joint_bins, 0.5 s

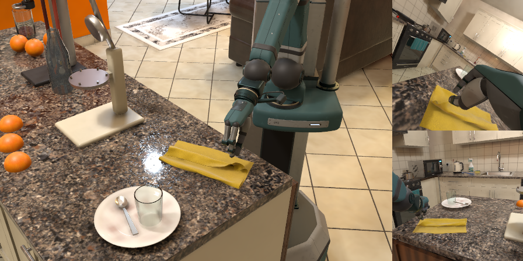R joints 23 -3 134 -11 11, 525 -175 59, 41 -5 -91, 78 -49 38, 2, tips 15 34 124, 16 60 125, 7 43 74. Torso joints 492. Camera 1475 -203 758, -83 -7 -56, -8 100 0

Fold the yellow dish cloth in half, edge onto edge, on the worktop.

132 145 85 194 108 0 128 126 129 128 129 129 128 128 128 128
